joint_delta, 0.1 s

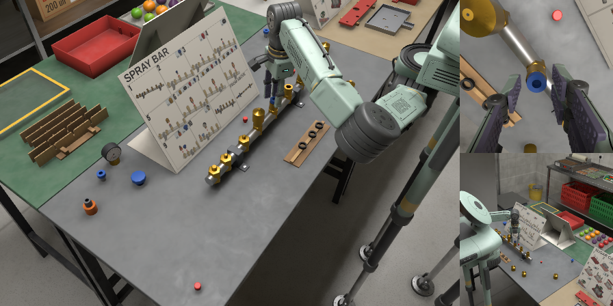R joints -91 107 69 124 -116 -97 89, 554 147 107, 0 0 -100, 80 -61 0, 36. Torso joints 618. Base. Camera 177 935 830, 37 -55 -75, -83 -56 0

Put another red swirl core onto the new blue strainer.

R500505495495494497490497
